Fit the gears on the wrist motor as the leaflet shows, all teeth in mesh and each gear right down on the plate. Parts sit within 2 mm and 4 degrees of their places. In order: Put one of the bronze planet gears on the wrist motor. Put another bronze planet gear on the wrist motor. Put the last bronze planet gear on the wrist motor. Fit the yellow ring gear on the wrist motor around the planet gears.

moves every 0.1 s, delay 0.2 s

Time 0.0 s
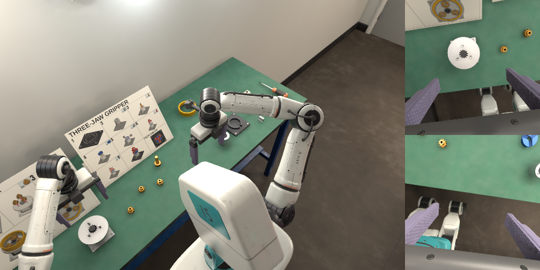C552 R505709396500600500571500571128e580654390 L402716342501600502571498571128e404682275

hold
R500497500 L500497500
R500491500e500491500 L500491500e500491500
R500483500e500482500 L500483500e500482500
R500477500e500478500 L500477500e500478500
R500475500e500478499 L500475500e501477501
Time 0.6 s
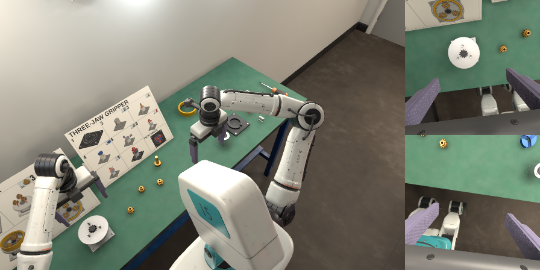C552 R505704396500600500571500571128e580650390 L402712342501600502571498571128e404678275

R500476500e500478499 L500476500e501478501
R500479500e500479500 L500479500e500479500
R500481500e500480501 L500481500e499480499
R500486500e501481502 L500486500e498482498
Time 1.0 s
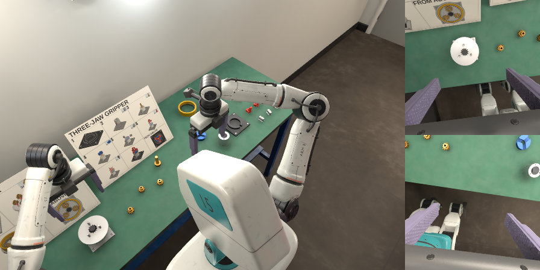C552 R505694396500600500571500571128e580640389 L402701342501600502571498571128e404668275

R500493500 L500493500
hold
hold
hold
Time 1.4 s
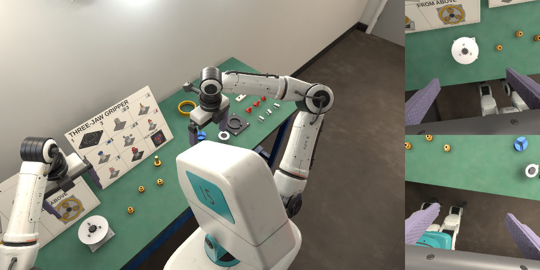C552 R505690396500600500571500571128e580635390 L402697342501600502571498571128e404663275

hold
L500500500
B499500494
B498500483
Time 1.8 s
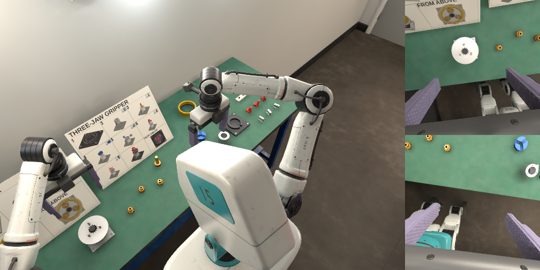C552 R505690396500600500571500571128e580635390 L402697342501600502571498571128e404663275

B497500469
L501499501 B495500457
B494500446
R502500500 B493501438
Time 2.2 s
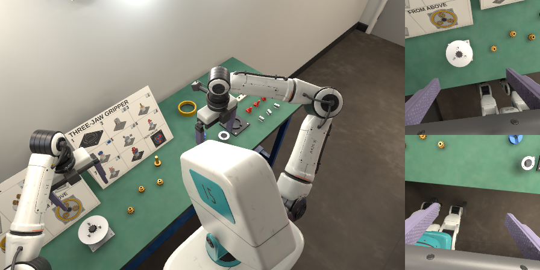C552 R516690396500600500577500564128e589635384 L408697351501600502577498564128e404663285

L501500500 B492501432
B492500428
L501500500 B492500426
B492501427
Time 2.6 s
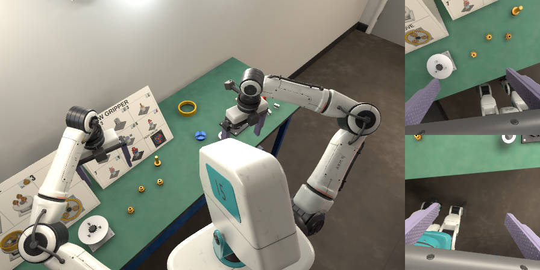C552 R541690393500600500588500547128e610635366 L426697371502600501588498547128e409663307

B492501431
B493500436
B494500444
B495500455
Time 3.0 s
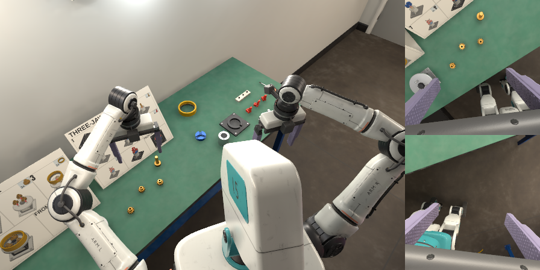C552 R563690386500600500596500530128e624635348 L446697387502600501596498529128e415663324

L499500500 B496500466
R498500500 B498500479
L498500500 B499501491
L498500500
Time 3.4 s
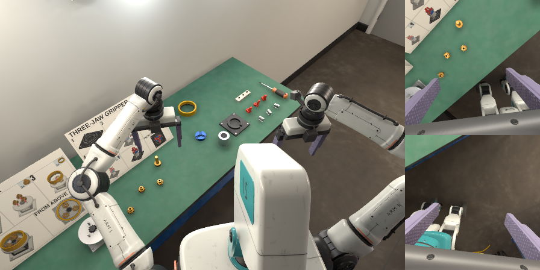C552 R577690379500600500599500516128e634635330 L462697395502600501599498516128e424663339

hold
hold
hold
hold
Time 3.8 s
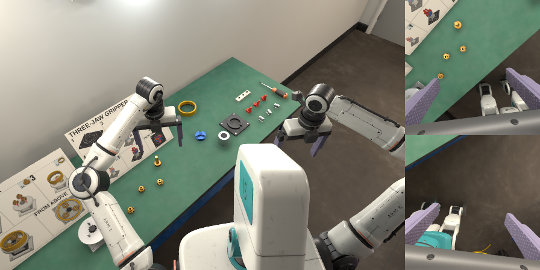C552 R577690379500600500599500516128e634635330 L461697395502600501599498516128e424663339

hold
L496513502500500500460e495500496
L493528504500500500460e490501492
L490541506500500500460e488502490
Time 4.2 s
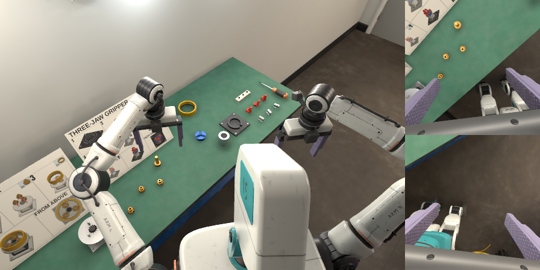C552 R577690379500600500599500516128e634635330 L461699395502600501599498516128e423663338

L488548508e488507492
L488551508500500499460e488515496
L489552506500500499460
L489554505501500500474
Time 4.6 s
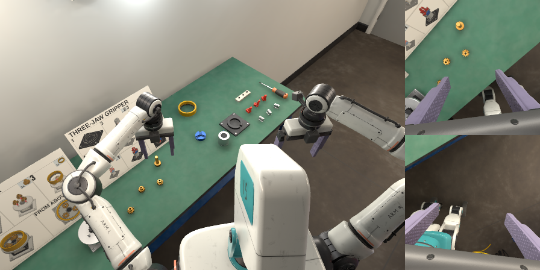C552 R577690379500600500599500516128e634635330 L456720398502600500599498516067e418667336

L490555505
L489553505
L489552506500499500500
L494550504
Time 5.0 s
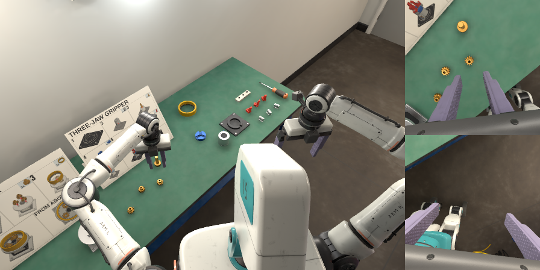C552 R577690379500600500599500516128e634635330 L451744400502600501599498516041e414678336

L500547501
L501536500
L500524500
L500512500
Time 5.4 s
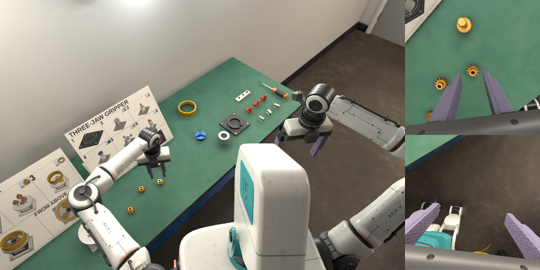C552 R577690379500600500599500516128e634635330 L450762401502600500599498517041e414685337

hold
hold
L500505499
L499511498
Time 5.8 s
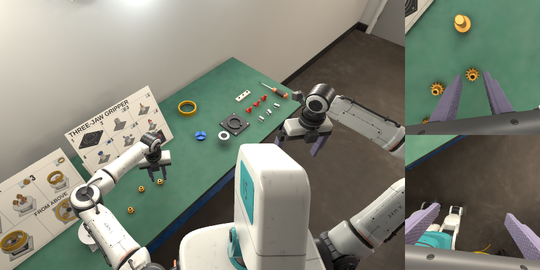C552 R577690379500600500599500516128e634635330 L450767402502600501599498517041e414688337

L499514498
L500511500
L501506500
hold
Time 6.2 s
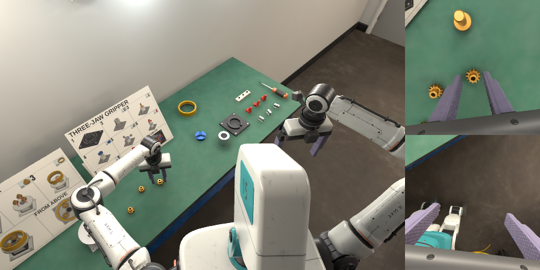C552 R577690379500600500599500516128e634635330 L450772401502600501599498517041e414690337

hold
hold
L500500500500500500460
hold
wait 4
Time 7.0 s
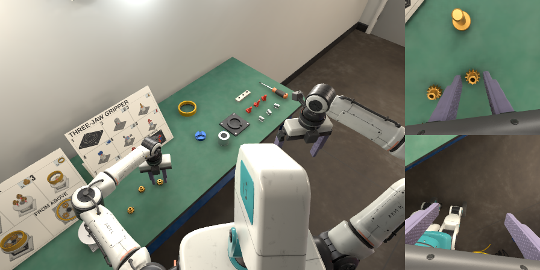C552 R577690379500600500599500516128e634635330 L450772401502600501599498517035e414691337

hold
hold
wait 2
L501487499
L500473497
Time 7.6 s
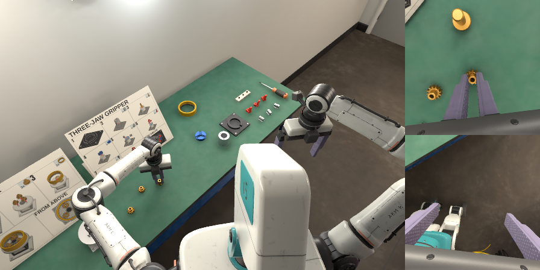C552 R577690379500600500599500516128e634635330 L450772401502600501599498517015e414691337

L495461493500494500500
L490455489500488500500
L481456483500486500500
L474463477499485500500
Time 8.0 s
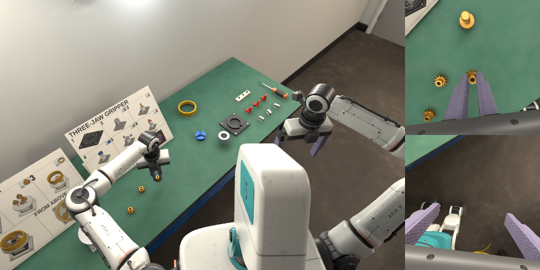C552 R577690379500600500599500516128e634635330 L448757398502600502597498526015e411684333

L470469473499484499500
L468473470499484500500
L466477468499484500500
L465481467499484500500
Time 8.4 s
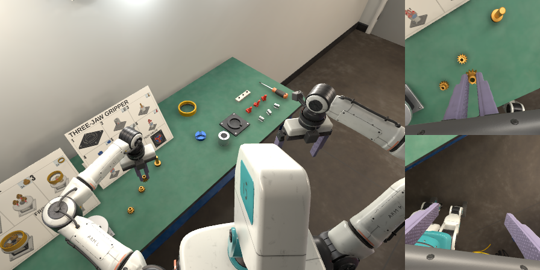C552 R577690379500600500599500516128e634635330 L435742386502600502588497548015e401680319

L463486466499484500500e485498460
L463489467499484500500
L462490469499484500500
L461492470499484500500
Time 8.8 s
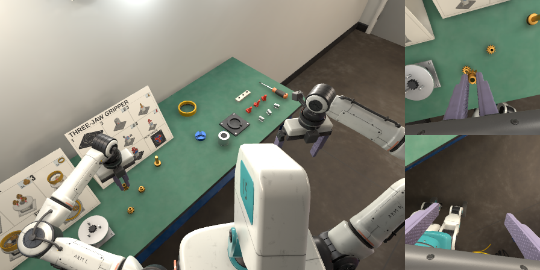C552 R577690379500600500599500516128e634635330 L420736373501600503575497566015e395679306

L460496469499484501500
L460502467500484501500
L462509466500484500500
L464517468499484500500
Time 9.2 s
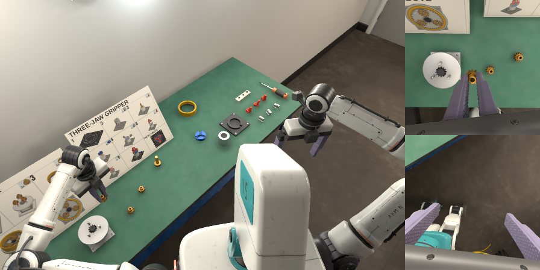C552 R577690379500600500599500516128e634635330 L401734357501600503554497584015e391684286

L472525476499485501500
L482530484500488501500
L492527492500494500500
L498520498500498500500
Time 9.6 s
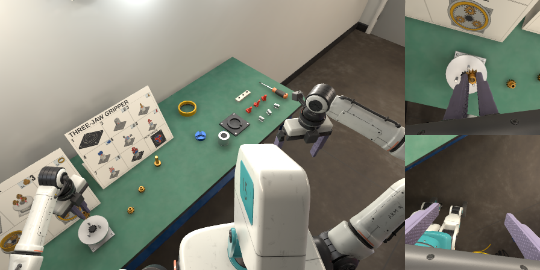C552 R577690379500600500599500516128e634635330 L388744346500600502534498594015e391689273

L500510500
hold
hold
hold
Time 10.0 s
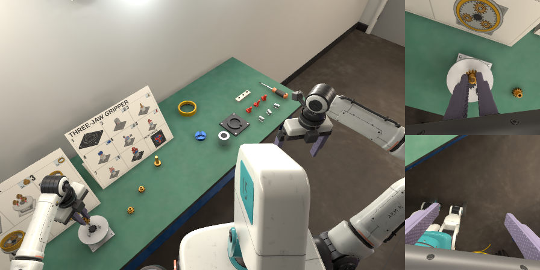C552 R577690379500600500599500516128e634635330 L388749345500600502532498595015e391690272

hold
L501502501500501500500
L502505502
L501509501500501500500
L500511499
L500512498
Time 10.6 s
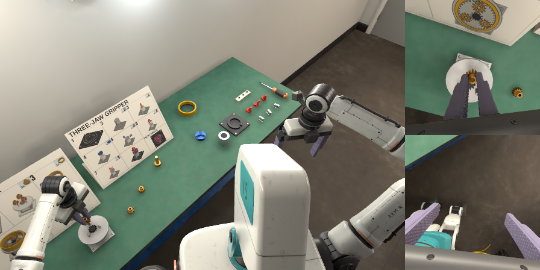C552 R577690379500600500599500516128e634635330 L388751346500600502533498594015e391690272

L501512498
L500510499
L500507499
hold
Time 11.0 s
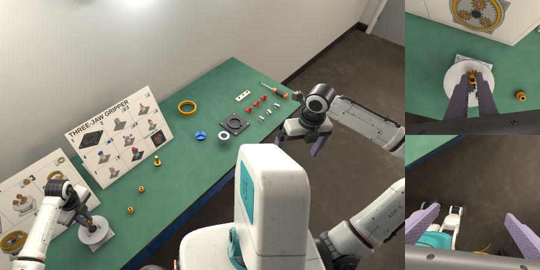C552 R577690379500600500599500516128e634635330 L388756346500600503534498594015e391690272

hold
hold
L500502499499500500526
hold
hold
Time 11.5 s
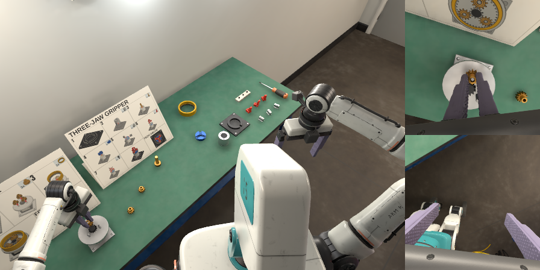C552 R577690379500600500599500516128e634635330 L388757346500600502534498594015e391690272

hold
hold
hold
L500492501
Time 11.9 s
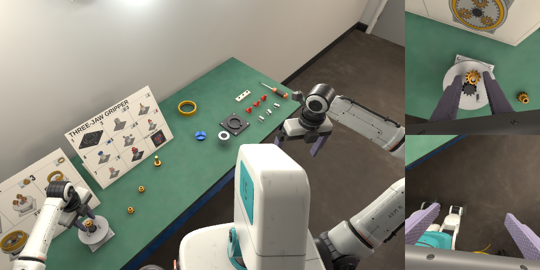C552 R577690379500600500599500516128e634635330 L388758345500600502534498594041e391690272

L500479502
L505467506
L513462512
L521466521500500500500
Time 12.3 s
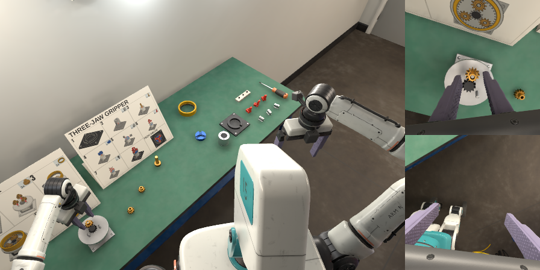C552 R577690379500600500599500516128e634635330 L389751346500600502534498594041e391690272

L530476531
L534488538e501485539
L535498540e504484543
L535504540e507486543
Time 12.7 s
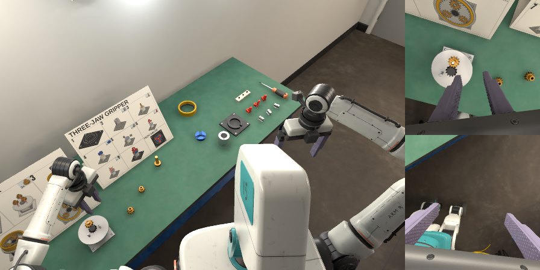C552 R577690379500600500599500516128e634635330 L402738359500600502534498594041e391685287

L537508539e509491541
L536512539
L535517538
L532524534
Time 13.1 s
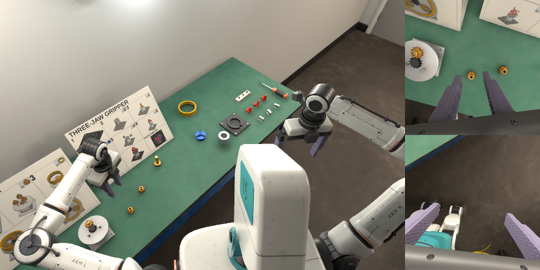C552 R577690379500600500599500516128e634635330 L418741376500600501534499594041e396680307

L527531528
L518537520
L507540511
L500537504
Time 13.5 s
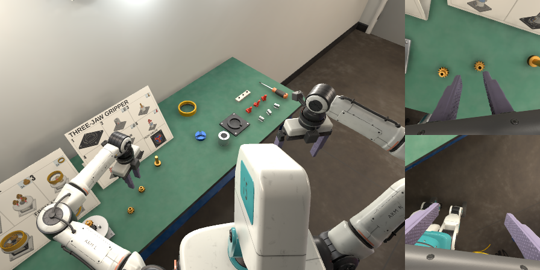C552 R577690379500600500599500516128e634635330 L430754388500600501534499594041e402683321

L498528501
L499516500
L500506500
hold
